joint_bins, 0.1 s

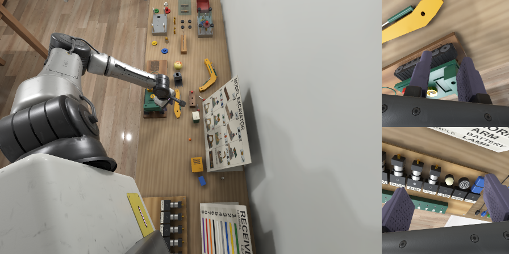R joints -57 2 0 142 0 -85 1, 60 -239 210, -2 -1 -100, 2 -100 1, 94. L joints -3 70 -42 98 56 -53 141, 289 490 140, 0 1 -100, -92 -40 -1, 36. Torso joints 615. Base. Head 61 69. Camera 187 49 938, 18 31 -93, 87 -49 0

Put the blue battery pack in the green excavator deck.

128 128 128 128 128 128 128 255 132 121 121 136 115 121 114 97 128 128 128 128 128 128
